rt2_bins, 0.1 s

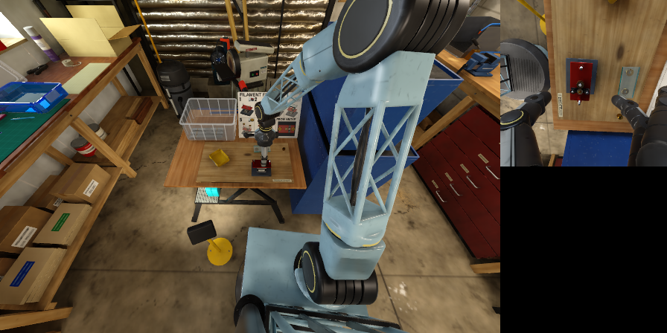R 599 203 166, 0 0 -100, 99 10 0, 111, tips 0 -72 177, 30 125 157, 0 63 178, -30 125 157. Camera 11 211 871, 57 6 -82, 11 -99 0

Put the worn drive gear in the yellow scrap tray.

0 126 128 122 128 129 127 98 128 130 127 128 128 128 128 125 128 128 128 128
